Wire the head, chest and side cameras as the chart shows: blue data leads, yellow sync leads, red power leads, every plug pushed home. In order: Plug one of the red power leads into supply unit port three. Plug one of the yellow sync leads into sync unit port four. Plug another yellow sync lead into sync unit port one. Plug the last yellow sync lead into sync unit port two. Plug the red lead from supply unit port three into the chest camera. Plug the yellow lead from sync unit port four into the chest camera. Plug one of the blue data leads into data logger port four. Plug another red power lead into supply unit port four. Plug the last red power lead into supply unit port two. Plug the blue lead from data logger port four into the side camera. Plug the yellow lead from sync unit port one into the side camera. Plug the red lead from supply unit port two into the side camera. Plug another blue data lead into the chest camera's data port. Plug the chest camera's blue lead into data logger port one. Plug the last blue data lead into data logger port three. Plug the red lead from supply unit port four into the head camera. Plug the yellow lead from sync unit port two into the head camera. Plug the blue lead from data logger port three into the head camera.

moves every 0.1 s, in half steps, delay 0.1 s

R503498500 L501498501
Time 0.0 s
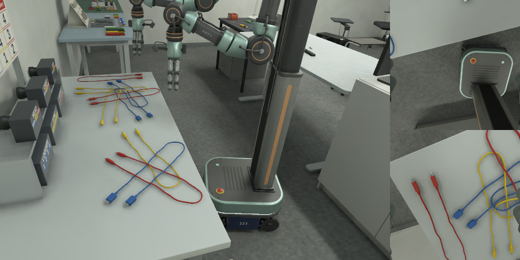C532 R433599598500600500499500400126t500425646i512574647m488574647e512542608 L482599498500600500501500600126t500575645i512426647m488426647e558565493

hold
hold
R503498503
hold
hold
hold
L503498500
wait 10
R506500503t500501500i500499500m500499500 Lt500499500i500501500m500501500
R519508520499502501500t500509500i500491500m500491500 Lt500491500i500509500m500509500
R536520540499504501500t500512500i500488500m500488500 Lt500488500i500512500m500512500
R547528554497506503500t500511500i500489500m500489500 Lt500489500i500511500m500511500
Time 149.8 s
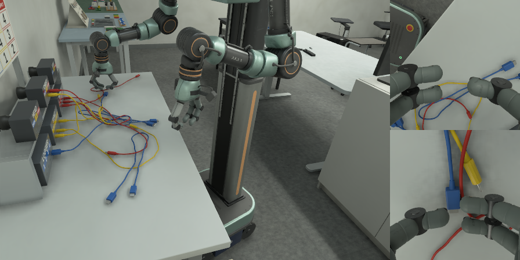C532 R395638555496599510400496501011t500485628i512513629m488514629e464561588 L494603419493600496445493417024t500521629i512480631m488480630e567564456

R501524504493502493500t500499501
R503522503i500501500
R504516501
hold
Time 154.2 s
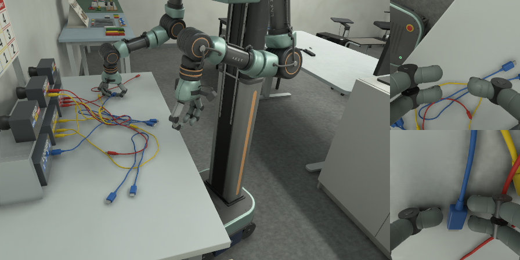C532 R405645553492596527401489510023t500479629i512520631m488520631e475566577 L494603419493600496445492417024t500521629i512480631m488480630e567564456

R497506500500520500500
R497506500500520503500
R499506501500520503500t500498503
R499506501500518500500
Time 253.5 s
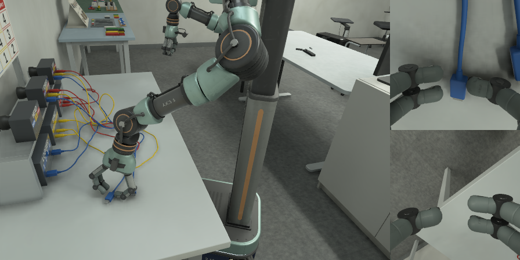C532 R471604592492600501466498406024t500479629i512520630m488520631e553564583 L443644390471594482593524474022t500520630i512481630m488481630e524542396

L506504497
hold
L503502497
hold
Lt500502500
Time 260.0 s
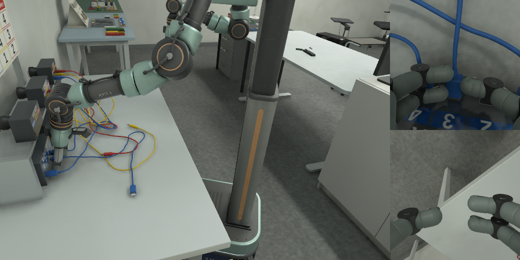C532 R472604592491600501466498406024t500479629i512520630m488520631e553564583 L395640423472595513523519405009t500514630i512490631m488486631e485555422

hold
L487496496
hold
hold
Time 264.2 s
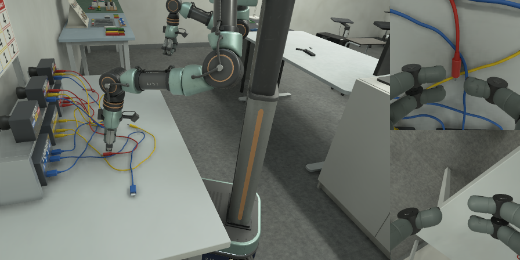C532 R471604592492600501466498406024t500479629i512520630m488520631e553564583 L431638437488599500520502402014t500516629i512485630m488485631e514561421

L499528499497500486500t500498498i500503499m500503498
L503526500499500493500t500498500i500501500m500501500
L504522501t500497499i500503499m500503499
L503516500t500493497i500506497m500506498
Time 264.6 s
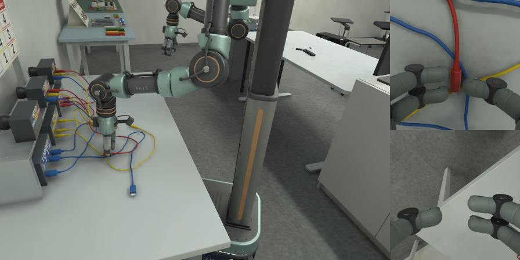C532 R471604592492600501466498406024t500479629i512520630m488520631e553564583 L431643437495600499520500402011t500515629i512486630m488487630e510562425

Lt500499500i500501500m500501500
L500500506500504500500t500501501i500499501m500498501
L500498514500512500500t500502502
L501498521500516500500
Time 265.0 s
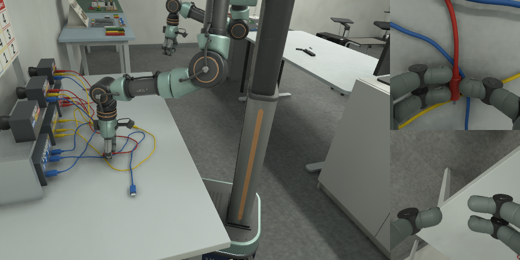C532 R471604592492600501466498406024t500479629i512520630m488520631e553564583 L431645438495600499518500402008t500513629i512488630m488488630e509563427

L501496524500520500500
L500496525500520500500
L497498525499520501500
L495498524499518501500
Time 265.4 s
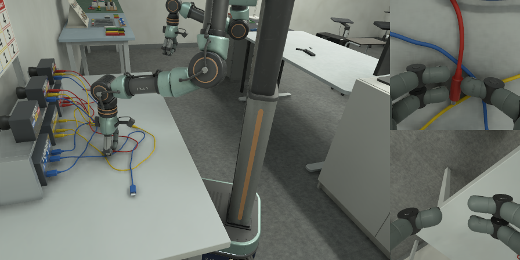C532 R471604592492600501466498406024t500479629i512520630m488520631e553564583 L430644443495600500504500400010t500514630i512487630m488487630e509564431

L497498523500518500500
L498498516500512500500
L501500507500506500500
hold
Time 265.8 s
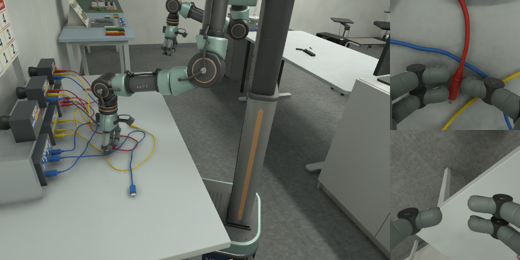C532 R471604592492600501466498406024t500479629i512520630m488520631e553564583 L430644447494600500493500400010t500514630i512487630m488487630e509565434

hold
hold
hold
hold
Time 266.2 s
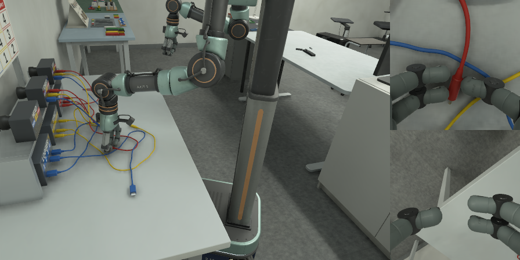C532 R471604592492600501466498406024t500479629i512520630m488520631e553564583 L430645447495600500493500400010t500514630i512487630m488487630e509565434

L500498500
hold
hold
hold
L503498503504502504500t500504500i500496500m500496500
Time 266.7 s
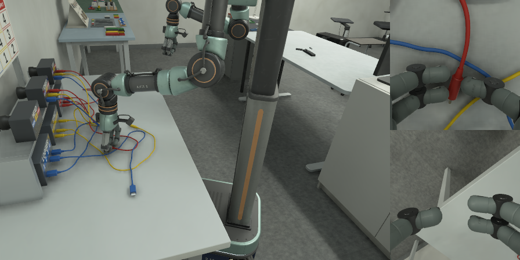C532 R471604592492600501466498406024t500479629i512520630m488520631e553564583 L429644447495600500493500400010t500514630i512487630m488487630e509565434

L504498504506506509500
L504498504507506510500
L503498503507506510500
L503498503508506509500
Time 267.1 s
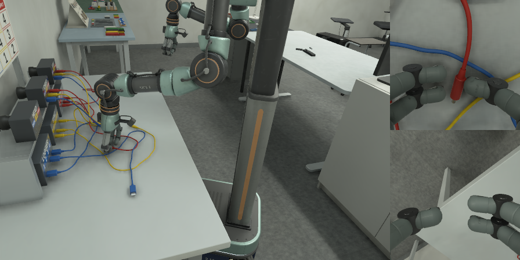C532 R471604592492600501466498406024t500479629i512520630m488520631e553564583 L430644448489599505489503401018t500518629i512483630m488483630e512564431

L503500503508506509500
L504502504506506509500
L503500506506506509500
L503500506508506509500
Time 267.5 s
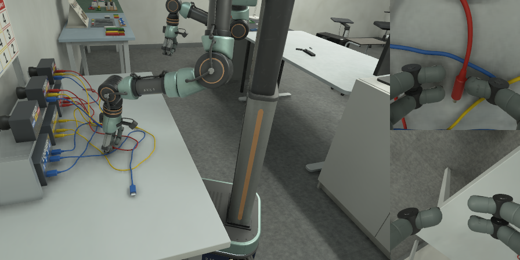C532 R471604592492600501466498406024t500479629i512520630m488520631e553564583 L430645448484598509485507401018t500518629i512483630m488483630e515563429

L503500503508506509500
L503502503507506507500
L503504503506504506500
L504504501504502504500
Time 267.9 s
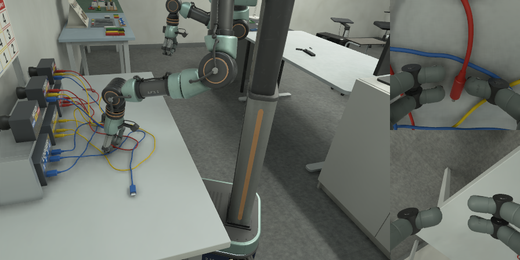C532 R471604592492600501466498406024t500479629i512520630m488520631e553564583 L430645449479597515480511403018t500518629i512483630m488483630e517563427

hold
Lt500500501
L503502500500500500500
Lt500495501i500504500m500504500
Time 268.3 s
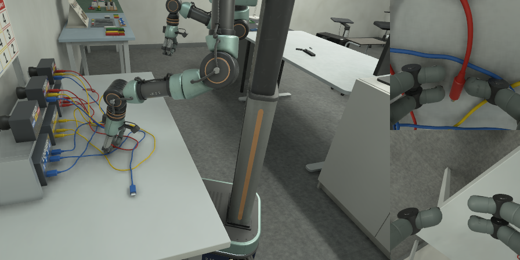C532 R471604592492600501466498406024t500479629i512520630m488520631e553564583 L430645449477596516479512403017t500518629i512483630m488483630e517563427

Li500505500m500505500
L503502497
Lt500497500i500505500m500505500
Lt500497500i500504500m500499500
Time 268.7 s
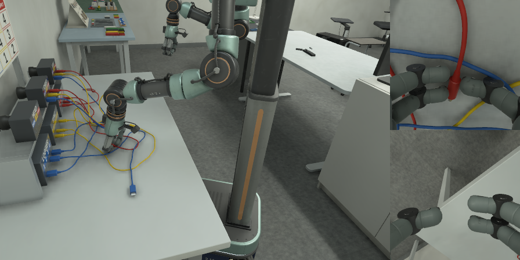C532 R471604592492600501466498406024t500479629i512520630m488520631e553564583 L430645449477596517479512403008t500513629i512488630m488487631e517562426

Lt500502500i500504501m500499500
Li500504501
Lt500498499i500502500m500503499
Lt500490494i500506496m500509496
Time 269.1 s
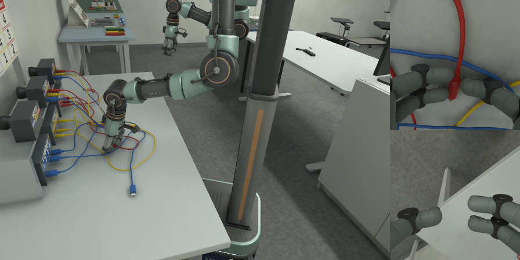C532 R471604592492600501466498406024t500479629i512520630m488520631e553564583 L430645449477596517479512403007t500513629i512492630m488487630e517562426

Lt500483489i500511493m500514492
L503500497t500483488i500513492m500515491
L504492499
L503474500500496500500t500484489i500512493m500515492
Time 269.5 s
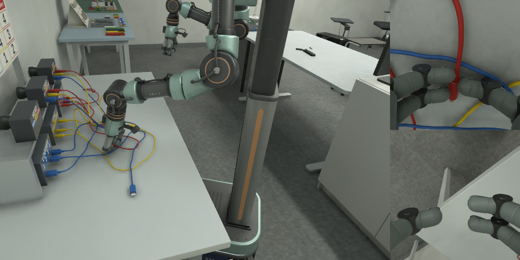C532 R471604592492600501466498406024t500479629i512520630m488520631e553564583 L430644449478596517480512403004t500511629i512492630m488488630e517562426

L500456500500492500500t500486491i500511494m500513493
L499448499500488500500t500487492i500509495m500512494
L499450499500488500500
L499468501
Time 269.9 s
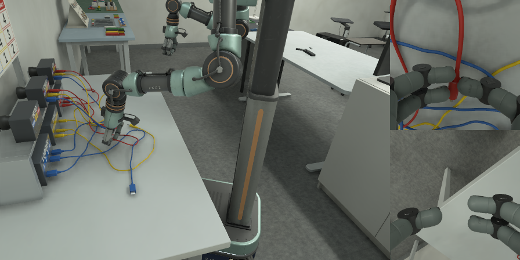C532 R471604592492600501466498406024t500479629i512520630m488520631e553564583 L430634449476596515487512402004t500511629i512492630m488488631e519561422

hold
hold
hold
L496474493497494500500
L489450486496486501500
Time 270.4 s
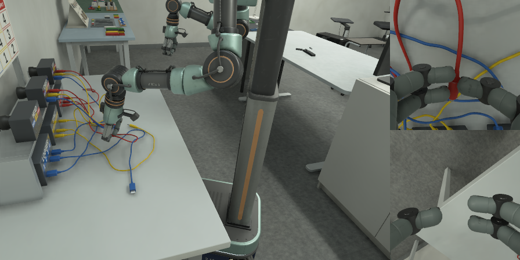C532 R471604592492600501466498406024t500479629i512520630m488520631e553564583 L429633448476596514489511401004t500511629i512492630m488488631e519561422

L481432477494480500500
L475426471494476497500
L465426467496474499500
L457430467494472500500
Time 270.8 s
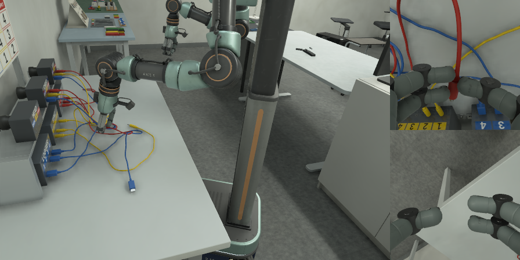C532 R471604592492600501466498406024t500479629i512520630m488520631e553564583 L424620444475597507503508400004t500511629i512492630m488488631e514558415

L450440468496470499500
L444450471499468499500
L440460469500470500500
L438468468499474501500
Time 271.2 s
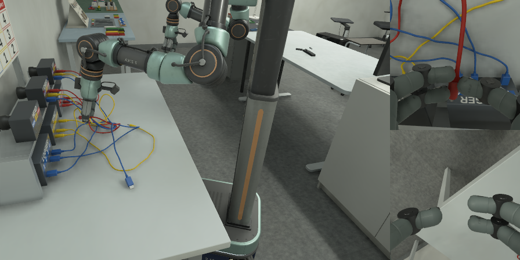C532 R471604592492600501466498406024t500479629i512520630m488520631e553564583 L413609437475597500524506403004t500511629i512492630m488488631e503556413

L440480472499482501500
L444492479500490500500
L452498488500496500500
L465500492
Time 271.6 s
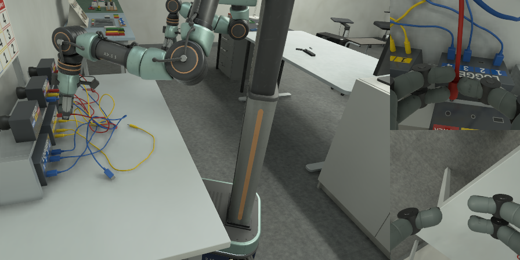C532 R471604592492600501466498406024t500479629i512520630m488520631e553564583 L400606431475597497536506407004t500511629i512492630m488488631e492555416

L483498497
L496498499
hold
hold
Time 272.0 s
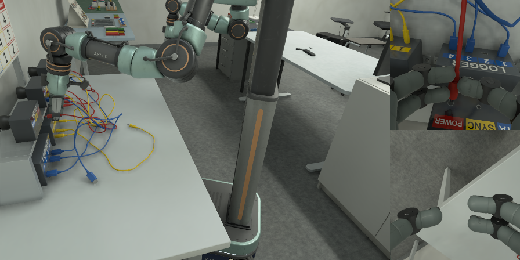C532 R471604592492600501466498406024t500479629i512520630m488520631e553564583 L397606431475597497536506407004t500511629i512492630m488488631e490555417

hold
hold
hold
L500498500
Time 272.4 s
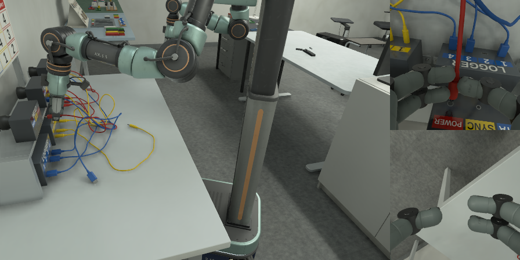C532 R471604592492600501466498406024t500479629i512520630m488520631e553564583 L397606431475597497535506407004t500511629i512492630m488488631e490555417

L496500499499500501500
L490502498499500504500
hold
hold
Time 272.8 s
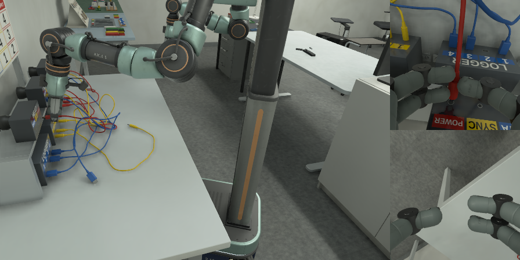C532 R471604592492600501466498406024t500479629i512520630m488520631e553564583 L395607430473596496535506407004t500511629i512492630m488488631e489555418

hold
hold
hold
L496496499
L489496497
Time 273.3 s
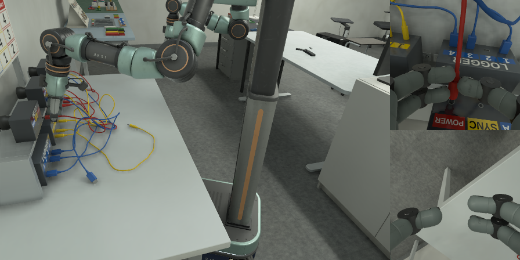C532 R471604592492600501466498406024t500479629i512520630m488520631e553564583 L394606430473596496535506407004t500511629i512492630m488488631e489555418

L486498497
L485498496t500486490i500511493m500513493
L480496494t500484489i500512492m500514492
L477494494t500483487i500514491m500516491
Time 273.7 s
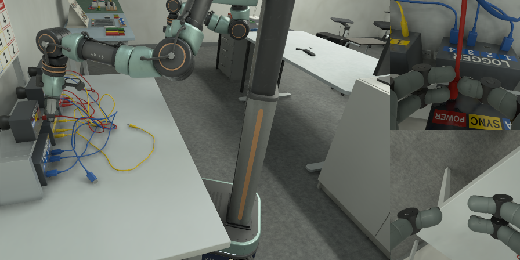C532 R472604592491600501466498406024t500479629i512520630m488520631e553564583 L393606430474596496536506407004t500511629i512492630m488488630e486555419

L480494494t500482487
hold
hold
L493494498
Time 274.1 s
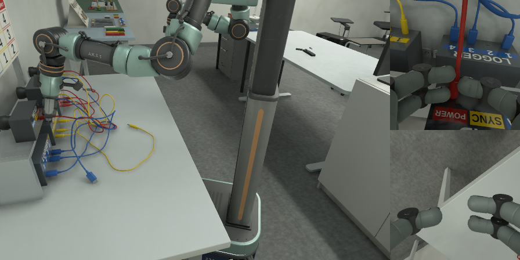C532 R472604592491600501466498406024t500479629i512520630m488520631e553564583 L392606429474597496536506407004t500511630i512492630m488488630e485555420

L499496501t500487490i500509493m500512493
L501496501t500498496i500498498m500501498
Lt500508500i500489500m500493500
Lt500510501i500487500m500491500
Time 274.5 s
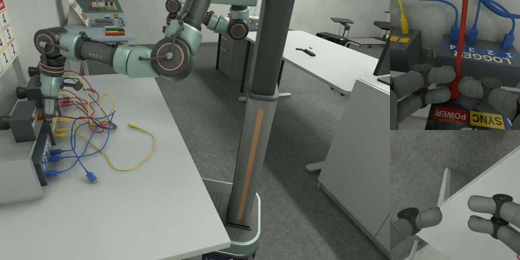C532 R471604592492600501466498406024t500479629i512520630m488520631e553564583 L391606429473596496535506407010t500514629i512487630m488486630e486555419

Lt500512502i500488501m500491501
Lt500505501i500495501m500496501
Lt500501499
hold
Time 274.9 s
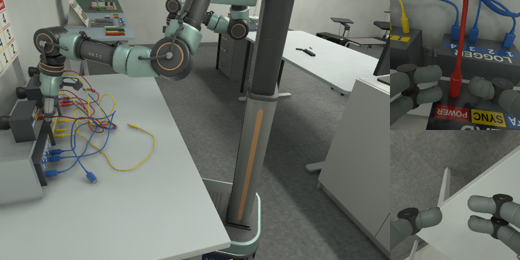C532 R471604592492600501466498406024t500479629i512520630m488520631e553564583 L392606429473596496535506407025t500522630i512480631m488480631e486555419

L503498500
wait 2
L520482506
L538468513
L556458521501504499500
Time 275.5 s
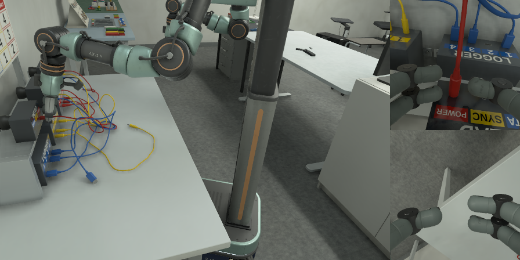C532 R471604592492600501466498406024t500479629i512520630m488520631e553564583 L395603431473596496535506407024t500521629i512480631m488480631e489555417

L570458529503510497500
L588466545503520494500
L602480560504530493500
L609494575504538493500
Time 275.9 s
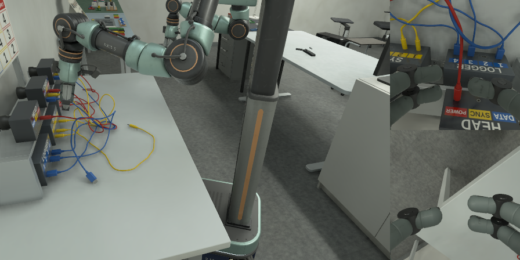C532 R471604592492600501466498406024t500479629i512520630m488520631e553564583 L410597438475597500526507404024t500521629i512480631m488480631e500554411

L609506584504540493500
L598518586504540493500
L588528588504540496500
L574534587504538499500
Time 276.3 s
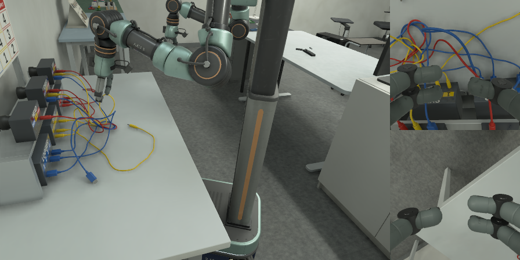C532 R471604592492600501466498406024t500479629i512520630m488520631e553564583 L431599455481598509498509400024t500521629i512480631m488480631e516561422

L562542584503536500500
L550562577503534500500
L541584569503532503500
L527598557504530504500
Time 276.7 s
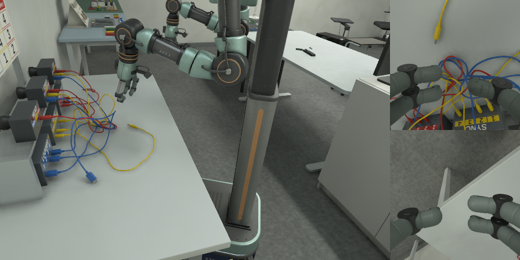C532 R471604592492600501466498406024t500479629i512520630m488520631e553564583 L443610472484597516473511404024t500521629i512480631m488480631e531565446

L515600544503526506500
L505584528503520506500
L503564517503514506500
L500532506
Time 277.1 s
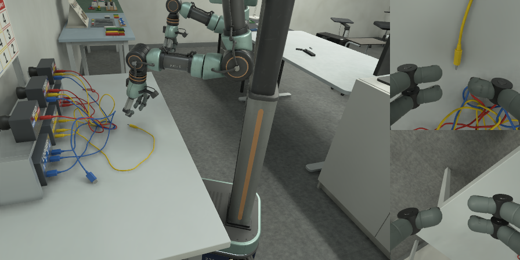C532 R471604592492600501466498406024t500479629i512520630m488520631e553564583 L446629481484596521456512411024t500521629i512480631m488480631e533565453

hold
hold
L501498499
L500502500t500496501i500504500m500504500
